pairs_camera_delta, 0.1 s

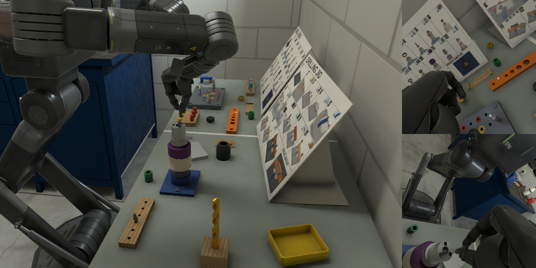R -50 -67 809, 4 77 64, -78 -38 50, 0, tips 15 39 125, 16 56 125, 6 45 65, -10 42 58, -22 42 52. L 15 -258 1287, 1 89 45, -99 -6 13, 33, tips 15 -14 108, 16 -80 109, 6 -44 74, -10 -41 66, -22 -40 60. Base. Camera 1334, -1 -89 -46

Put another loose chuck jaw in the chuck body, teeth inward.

R: position x=+1 y=+11 z=+6 rotation rx=+0.5 ry=-0.5 rz=-0.2 thumb thumb_x=+1 thumb_y=+8 thumb_z=-3 index index_x=+1 index_y=-7 index_z=-2 middle middle_x=+0 middle_y=-1 middle_z=+0 ring ring_x=+0 ring_y=+0 ring_z=+0 little little_x=+1 little_y=-1 little_z=+1 | L: position x=+0 y=+0 z=+0 rotation rx=+0.0 ry=+0.0 rz=+0.0 grip=+1 thumb thumb_x=+0 thumb_y=+0 thumb_z=+0 index index_x=+0 index_y=+0 index_z=+0 middle middle_x=+0 middle_y=+0 middle_z=+0 ring ring_x=+0 ring_y=+0 ring_z=-1 little little_x=+0 little_y=+0 little_z=+0 | base forward=+0 left=+0 turn_left=+0.0
